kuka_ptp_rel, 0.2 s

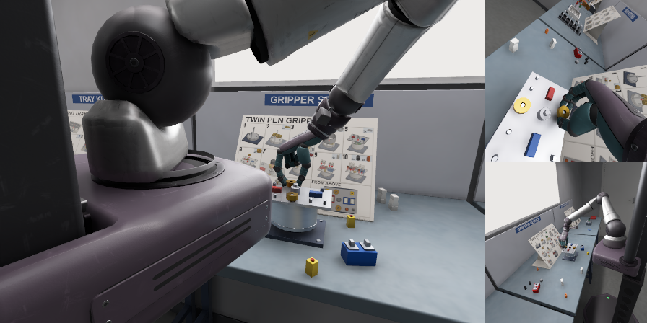R joints 53 64 62 101 -23 51 -88, 467 35 113, 0 -1 -100, -15 99 -1, 19, tips 15 29 124, 24 63 125, 6 62 125, -10 41 58, -21 39 53. Torso joints 786. Base. Camera -107 -240 311, 78 58 -23, 60 -80 1

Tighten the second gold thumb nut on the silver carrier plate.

PTP_REL {A1 1.26, A2 -6.89, A3 -4.06, A4 8.63, A5 4.38, A6 -18.85, A7 14.63}
GRIP(3.7)
